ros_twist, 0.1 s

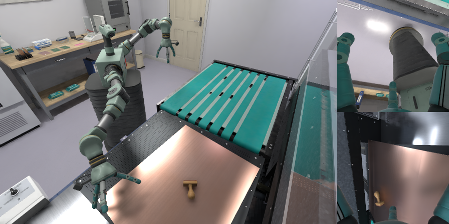R 121 -1006 84, 35 -73 -59, -1 63 -78, 142, tips 0 -109 127, 95 55 129, -96 56 128. L 452 -14 235, 0 0 -100, 0 -100 0, 142, tips 0 82 147, 71 -41 147, -71 -41 147. Camera 291 -1271 717, 10 76 -64, 99 -14 -1

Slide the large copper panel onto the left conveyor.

right_twist: {linear: {x: 0.000, y: 0.000, z: 0.000}, angular: {x: 0.00, y: 0.00, z: 0.00}}
right_gripper: {position: 0.142}
right_thumb: {thumb_x: 0.000, thumb_y: 0.000, thumb_z: 0.000}
right_index: {index_x: 0.000, index_y: 0.000, index_z: 0.000}
right_middle: {middle_x: 0.000, middle_y: 0.000, middle_z: 0.000}
left_twist: {linear: {x: 0.003, y: 0.002, z: -0.001}, angular: {x: 0.00, y: 0.00, z: 0.00}}
left_gripper: {position: 0.142}
left_thumb: {thumb_x: 0.000, thumb_y: 0.000, thumb_z: 0.000}
left_index: {index_x: 0.000, index_y: 0.000, index_z: 0.000}
left_middle: {middle_x: 0.000, middle_y: 0.000, middle_z: 0.000}
